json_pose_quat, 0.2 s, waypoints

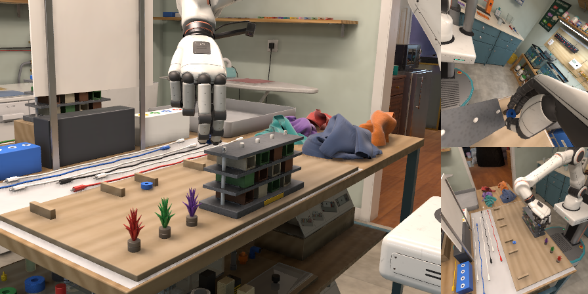R 542 199 1029, 1 0 -100, -67 74 0, 18, tips 21 44 177, 34 85 178, 9 82 178, -15 61 79, -31 59 73. Base. Camera -74 975 1233, 59 -78 -23, -79 -61 3
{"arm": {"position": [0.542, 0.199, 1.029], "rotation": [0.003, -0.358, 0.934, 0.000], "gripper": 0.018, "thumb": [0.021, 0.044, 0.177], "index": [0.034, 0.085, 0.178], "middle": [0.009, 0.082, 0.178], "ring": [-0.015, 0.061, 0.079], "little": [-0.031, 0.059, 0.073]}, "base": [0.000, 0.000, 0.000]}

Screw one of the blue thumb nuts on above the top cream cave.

{"arm": {"position": [0.531, 0.188, 1.029], "gripper": 0.003, "thumb": [0.021, 0.057, 0.173], "index": [0.033, 0.080, 0.176], "middle": [0.008, 0.077, 0.176], "little": [-0.030, 0.059, 0.073]}}
